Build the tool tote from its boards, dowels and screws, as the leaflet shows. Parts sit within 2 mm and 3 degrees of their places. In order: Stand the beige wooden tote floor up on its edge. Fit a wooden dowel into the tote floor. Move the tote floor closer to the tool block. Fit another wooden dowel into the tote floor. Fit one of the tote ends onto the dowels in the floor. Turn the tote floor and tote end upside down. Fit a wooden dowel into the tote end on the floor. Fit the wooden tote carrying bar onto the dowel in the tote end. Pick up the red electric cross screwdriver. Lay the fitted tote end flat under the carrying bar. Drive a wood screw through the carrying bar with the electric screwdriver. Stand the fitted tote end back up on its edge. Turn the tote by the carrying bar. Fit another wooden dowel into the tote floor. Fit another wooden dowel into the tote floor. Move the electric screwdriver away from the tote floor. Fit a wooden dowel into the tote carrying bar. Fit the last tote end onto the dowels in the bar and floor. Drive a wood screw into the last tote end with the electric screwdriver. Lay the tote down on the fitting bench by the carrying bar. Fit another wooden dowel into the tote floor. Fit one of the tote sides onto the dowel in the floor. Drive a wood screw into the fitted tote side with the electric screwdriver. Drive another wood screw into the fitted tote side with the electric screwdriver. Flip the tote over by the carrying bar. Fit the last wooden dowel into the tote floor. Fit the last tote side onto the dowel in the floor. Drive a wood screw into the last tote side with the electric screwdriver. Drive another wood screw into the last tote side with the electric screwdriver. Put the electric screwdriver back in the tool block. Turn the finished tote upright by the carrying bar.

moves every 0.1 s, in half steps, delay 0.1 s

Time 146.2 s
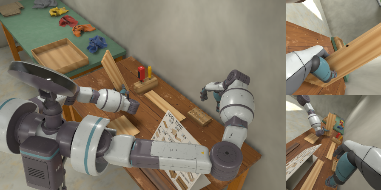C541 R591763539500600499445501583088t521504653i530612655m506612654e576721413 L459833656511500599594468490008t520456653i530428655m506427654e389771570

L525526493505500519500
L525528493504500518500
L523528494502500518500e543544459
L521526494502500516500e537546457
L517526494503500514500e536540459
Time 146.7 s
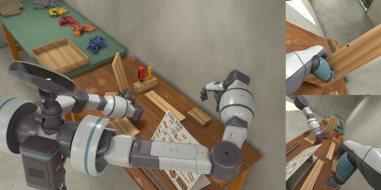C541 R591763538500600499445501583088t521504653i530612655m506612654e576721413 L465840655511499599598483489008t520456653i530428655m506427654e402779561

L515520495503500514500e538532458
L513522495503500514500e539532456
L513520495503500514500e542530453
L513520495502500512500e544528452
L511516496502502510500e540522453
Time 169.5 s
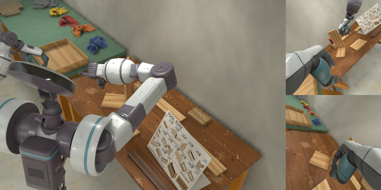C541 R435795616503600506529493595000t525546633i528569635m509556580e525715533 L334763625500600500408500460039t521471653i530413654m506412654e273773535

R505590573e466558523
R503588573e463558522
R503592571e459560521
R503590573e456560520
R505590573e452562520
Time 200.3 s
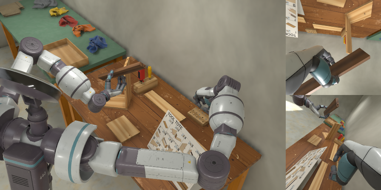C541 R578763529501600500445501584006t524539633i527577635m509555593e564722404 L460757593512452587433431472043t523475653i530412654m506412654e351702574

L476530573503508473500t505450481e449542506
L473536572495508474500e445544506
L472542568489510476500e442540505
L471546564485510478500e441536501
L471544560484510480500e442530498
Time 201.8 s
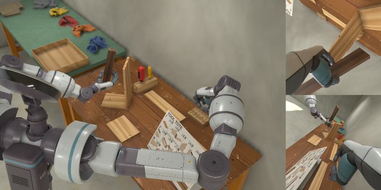C541 R578763529501600500445501584006t524539633i527577635m509555593e564722404 L440789639508478597403474502043t523475653i530412654m506412654e316728572

L470542556483510483500e473528491
L471544554481510484500
L471540554481508484500t504450481
L472540547484508487500
L477538541487506488500
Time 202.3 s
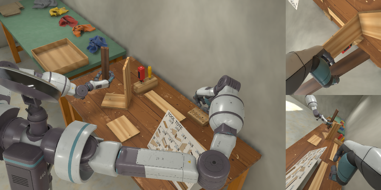C541 R578763529501600500445501584006t524539633i527577635m509555593e564722404 L433800653513492599401490512043t523475653i530412654m506412654e309737570

L483538530490506491500e499526496
L489540521493504492500
L494542513
L496546508497500497500
L498544505
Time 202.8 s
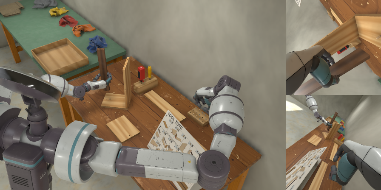C541 R578763529501600500445501584006t524539633i527577635m509555593e564722404 L429811660517499599401499517043t523475653i530412654m506412654e308745568

L498544501e515522501
L500536500
L499526498
L499514498
hold
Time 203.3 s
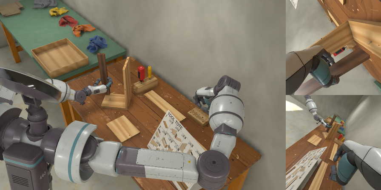C541 R578764529501600500445501584006t524539633i527577635m509555593e564722404 L429821661517500599401500517043t523475653i530412654m506412654e311751568

hold
L500500500
hold
Rt500496505i499505507m499500505 Lt503450481
Rt500482516i498521517m498502525
Rt501466520i501540519m497528550
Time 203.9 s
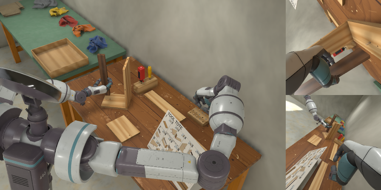C541 R578764529501600500445501584007t524539634i527578637m509554594e564722404 L429822661517500599401500517043t522475653i530412654m506412654e312751568

Rt499455513i503541511m498566554
Rt499464504i502528502m499564536
Rt497479499i503514498m499549512
Rm500522501
Ri502503499
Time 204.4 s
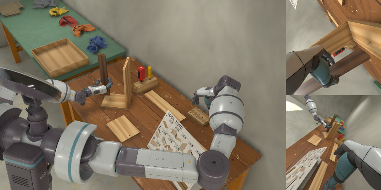C541 R578763529501600500445501584118t523487652i528628654m506623655e564722404 L429822661516500599401500516043t522475653i530412654m506411654e312751568

hold
R499498503t500501500i500498500m500499499
R488494515499498498500t500504501i500496500m500496499
R478490532500498496500t500507501i500497500m500496500
R461482557500496494500t500508501m500494500
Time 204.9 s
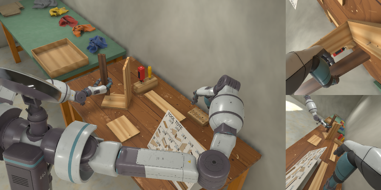C541 R578763530501600500445501584116t522488652i529623656m506628654e564722405 L429822661516500599401500516043t522475653i530412654m506411654e312751568

R451476576500494494500t500507500m500494500
R441472588501492491500t499505500i501505498m500495500
R438472591501492491500t499505500i501506498m500495500
R436470592501492491500t500506500i501510497m500494500e500470581
R436472592502492493500e497466589
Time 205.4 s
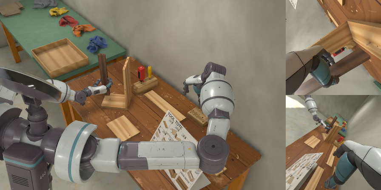C541 R564757552508600500440505580099t521499653i530618657m506619654e565716425 L429822661516500599401500516043t522475653i530412654m506411654e312751568

R434472591502492493500t500505500m500495500e493468584
R432476592502492493500t500505500m500495500e490474587
R432478592502492495500t500505500m500495500e486474588
R429478590502492495500t500505500m500495500e482478590
R428476589504492494500t500504500m500495500e478474589
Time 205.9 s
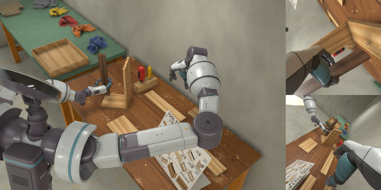C541 R549751573513599501436508576090t522506653i530623656m506611654e563710444 L429822661516500599401500516043t522475653i530412654m506411654e312752568

R426480587502490495500t500504500m500495500e473476589
R424484584503490497500t500504500m500495500e471478588
R423486584504492499500t500504500m500495500e467482589
R422484582504492499500t500504500m500495500e464484586
R419486581502492499500m500495500e458484588
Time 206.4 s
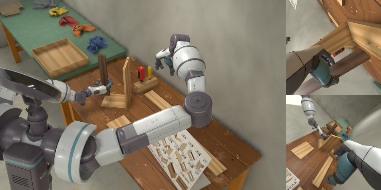C541 R530746595516599504430509571081t522512653i530623656m506604654e556704467 L429822661516500599401500516043t522475653i530412654m506411654e312751568

R416490578502492499500t500503500m500495500e456486587
R416488578502490499500t500503500m500495500e452488582
R413488575502490499500m500495500e447490582
R412492573501490502500t500502500m500495500e443492581
R411496571501492502500t500502500m500495500e440496580
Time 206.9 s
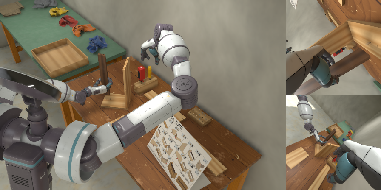C541 R509743616516599505425509565073t522516653i530623656m506597654e544700490 L429822661516500599401500516043t522475653i530412654m506411654e312751568

R409500570501492502500t500502500m500495500e438500579
R406498569501490504500t500502500m500495500e434500576
R406498567501490504500t500502500m500495500e429502573
R404498563500490504500t500502500m500495500e424504571
R403500560500490504500t500502500m500495500e420506571
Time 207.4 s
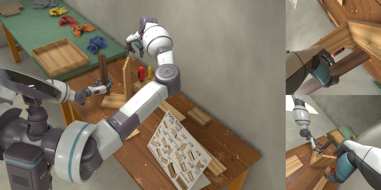C541 R485742634512599506419507559067t522519653i530623656m506589654e527700510 L429822661516500599401500516043t522475653i530412654m506411654e311751568

R402506558500490504500t500502500m500495500e414512568
R402508558500490504500t500502500m500495500e407514566
R399506557498490505500t500502500m500495500e397512566
R398514553496490506500t500502500m500495500e389518563
R397514551496490506500t500502500m500495500e379520560
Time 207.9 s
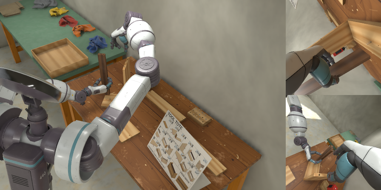C541 R460743649507600504414504551060t522521653i530623656m506581654e503703528 L429821661516500599401500516043t522475653i530412654m506411654e312751568

R402508547496490506500t500503500m500495500e364516553
R427510534497492503500m500495500
R455508521499496503500t500503500m500495500
R475504514501498502500m500495500
R481504511t500503500m500495500
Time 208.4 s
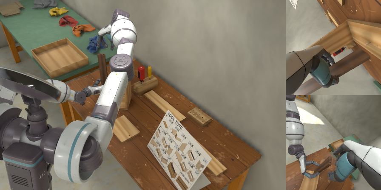C541 R438746659502600501410501544053t522525653i530623656m506574654e473707541 L428822661516500599401500516043t522475653i530412654m506411654e312751568

R479504512500498500500m500495500
R476504509500498500500t500503500m500495500e365504516
R477504502t500503500m500495500e389504511
Re446502505
R503500497499500498500t500503500
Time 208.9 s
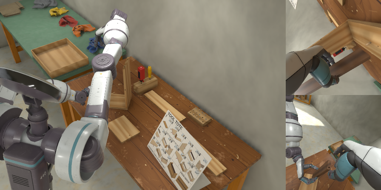C541 R433748661500600501410499543046t522528653i530623656m506566655e450708544 L429822661517500599401500517043t522475653i530412654m506411654e312751568

Rt500503500
Rt500503500
Rt499503500
Rt499503500
Rt500503500
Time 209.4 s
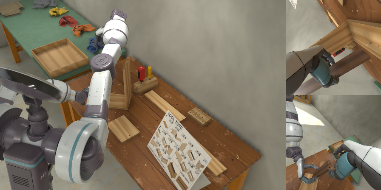C541 R434748661500600501410500543041t522532653i530623656m506564654e450708544 L429822661517500599401500517043t522475653i530412654m506411654e312751568

R497498499t500503500e487498500
R497500497t500503500
Rt500503500
hold
Rt500503500
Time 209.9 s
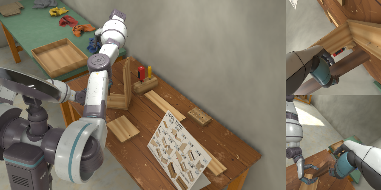C541 R433748661500600500410500543036t521537653i530623656m506564654e446708544 L429822661517500599401500517043t522475653i530412654m506411654e312751568

Rt500503500
hold
Rt500503500
hold
Rt500503500
Rt500503500
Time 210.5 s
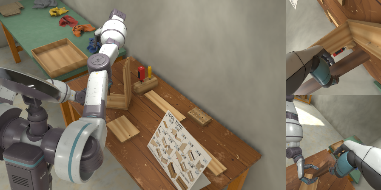C541 R433748661501600500410500543032t522541653i530623656m506564654e446708544 L429822661516500599401500516043t522475653i530412654m506411654e312751568

hold
Rt499503500
hold
Rt500503500
Rt500503500
Rt500503500
Rt500503500
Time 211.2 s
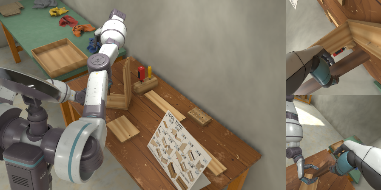C541 R432748661501600500410500543026t521547653i530623656m506564654e446708544 L429822661516500599401500516043t522475653i530412654m506411654e312751568

Rt500503500
Rt500503500
Rt501505498i500499501m500498499
Rt500498500i500504499m499500500
Rt499500500i500501499
Rt499499501i500499499m500501500
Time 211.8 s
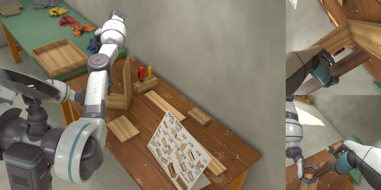C541 R432748661501600500410500543022t522551653i530625655m506564654e446708544 L429822661516500599401500516043t522475653i530412654m506411654e312751568

hold
Rt500501500i500496500
Ri500495500
Ri500495500
Ri500496500
R500500500i500496500
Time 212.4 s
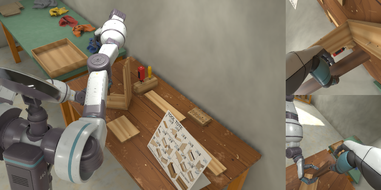C541 R432748661501600500410500543019t521551653i530617655m506565654e446708544 L429822661516500599401500516043t522475653i530412654m506411654e312751568

R499510503i500496500
R497522503i500496500
R498534505498502501500i500496500
R498536505498504501500i500496500
R500532506i500496500
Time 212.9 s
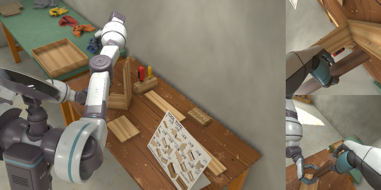C541 R432753661501600500410501544016t521552653i530611655m506565654e448710544 L429822661516500599401500516043t522475653i530412654m506411654e312751568

R493526505501502502500i500496500
Ri500495500
R497504499i500495500
Ri500495500
Ri500495500
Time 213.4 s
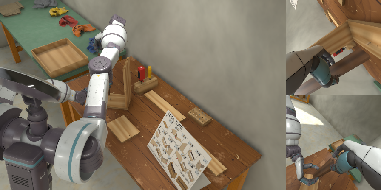C541 R432757662500600500411500545012t521552653i530604655m506565654e447713545 L429822661516500599401500516043t522475653i530412654m506411654e312751568

R500500500i500495500
Ri500495500
Ri500495500
Ri500495500
Ri500495500
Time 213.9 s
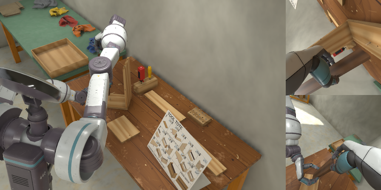C541 R432757662500600500411500545009t521552653i530597655m506565654e447713545 L429822661517500599401500517043t522475653i530412654m506411654e312751568

Ri500495500
Ri500495500
Ri500495500
Ri500495500
Ri500494500 L501500497
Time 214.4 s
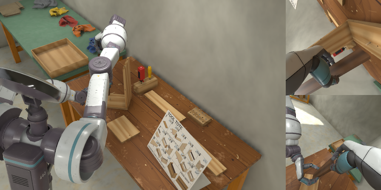C541 R432757662500600500411500545005t521552653i530589655m506565654e447713545 L429822661517500599401500517043t522475653i530412654m506411654e312751568

Ri500494500 L504508494
Ri500494500 L508516493503502501500
Ri500494500 L509522490
Ri500494500 L507520491
Ri500494500 L504512494
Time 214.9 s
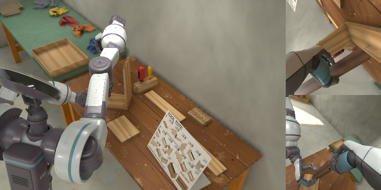C541 R432757662500600500411500545000t521552653i530580655m506565654e447713545 L431825659517499598402499517043t522475653i530412654m506411654e313753568

Ri500494500
Ri500494500
Ri500494500
Ri500494500
Ri500494500
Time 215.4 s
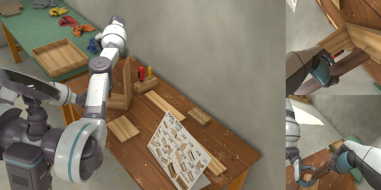C541 R431757662500600500411500545000t521552653i530571655m506565654e447713545 L431826659517499598402499517043t522475653i530412654m506411654e314755568

Ri500494499 L500502500
Rt502519493i500488495m500494497 L500508500
Rt504533485i499479490m501489495 L500514500e509504501
Rt506540479i499475487m501487493 L500516500
Rt505532484i500479490m501490495 L500512500
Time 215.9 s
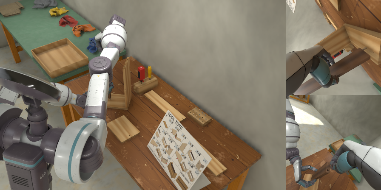C541 R431757662500600500411500545000t520555652i527567654m506562653e447713545 L431829659517499598402499517043t522475653i530412654m506411654e314755568

Rt505524488i503485493m500494497 L500512500
Rt503517492i501489495m500496498 L499512498
Rt502511495i502493497m499498499 Lt506450481i499532489m502518493
Rt500503497i500498499m499501500
Rt500497500i500502501m499503501
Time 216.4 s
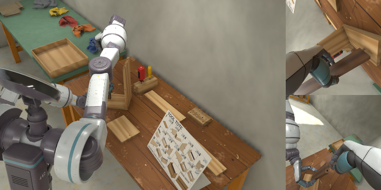C541 R431757662500600500411500545000t521555652i531567654m505562653e447713545 L431830659517498598402500517043t521475653i530412654m506411654e315757568

Ri500502501
R501504502
R499514503t501507497i500496498m501498499
R497522503t503525488i499483492m501491496
R497526503t506540477i498473485m502485492
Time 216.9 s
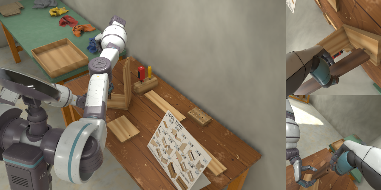C541 R431759662500600500411500545000t521554651i531568654m505564654e446714545 L431830659517498598402500517043t521475653i529412654m507411654e315757568

R499526503t505534482i498478489m501488494
R499528503t504524487i498483492m502493496
R499520503t504516491i502486494m502496498
R501510502t503509495i503490497m502498499
Rt500501498i499496499m501500500
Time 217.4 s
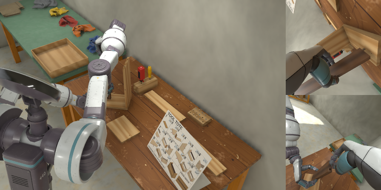C541 R431765662500600499411500545000t521560648i534566653m505561653e445717545 L431830659517498598402500517043t521475653i529412654m507411654e315757568

Rt499495501i498502501m500502501
Rt498491502i499504502m500504502
Rm499504502
hold
Rt500504498i499495498m500498499
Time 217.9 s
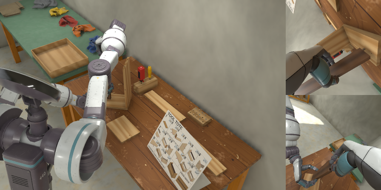C541 R431765662500600500411500545000t520552650i532571656m504565655e445717545 L431830659517498598402500517043t521475653i529412654m507411654e315757568

Rt503525490i499482492m501491496
R503502503t501490502i499497500m501501500 Lt508450481m500518494
R505502502t500488504
Rt500487504i498502502
Rt500494502i499500500
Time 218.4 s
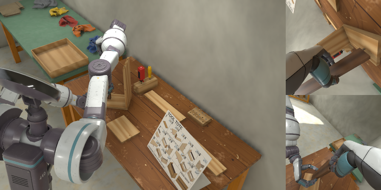C541 R432765663500600500411500545000t520547651i531567655m505565654e446717545 L431830659517498598402500517043t521475653i529412654m507412654e315757568

L500506500
Rt501500501i500498500m500499500
R502502506499500498500i500499500e553502499
R501504508501502497500t501502501e613502494
R505510502504504499500t501503500i499499499e642502486
R503514497506506500500t500504500e613502483
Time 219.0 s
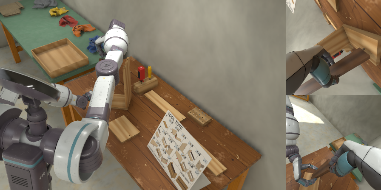C541 R431766663502600500411502546000t521545653i531565655m505565655e455717545 L431830659517499598402500517043t522475653i529412654m507412654e315757568

R499512496506506500500t500504500e580506485
R494508500506506500500t500504501i500499500m501500500
R494514502506506500500t501503499i500497499m501499499
R499516503t503522491i499484493m501492496
R503518503502502499500t504531486i498478490m501489495
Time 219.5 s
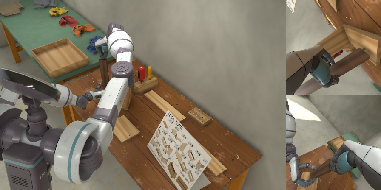C541 R431768663504600505414501551000t521550653i530565655m506564654e475718542 L431830659517498598402499517043t522475653i529412654m507412654e315757568

R503520501t504531486i498479490m501491495
R500522500t503522490i498485493m500495497
R500528500t502514494i498491496m500498499
R503532501t501507497i498496498m499500500
R505536502t501500499i500501500m500503501
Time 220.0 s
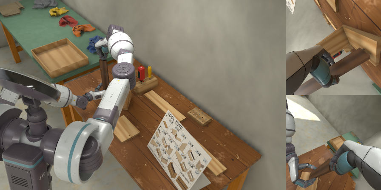C541 R431770663503600506414500551000t520552652i531562654m506561653e476719541 L431831659517499598402499517043t523475653i530412654m507412654e316757568

R505538502t500499499i500503501m499503501
Rt502509497i500497499m500499500
Rt504528488i499485493m501492496
R506534504t508544476i498475486m502486492
Rt508544475m501487492
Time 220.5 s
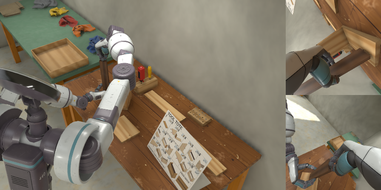C541 R431772663503600506414499551000t520553651i535556651m506561653e476720541 L431832658517499598402499517043t523475653i530412654m507412654e316757568

Ri494483491
R507534502t509537478i497479488m500482490 L501498502
R505542502i498479488m496482490 L501502504
R505548502t510538479 L501504504
R504552505t511537479 L501506504
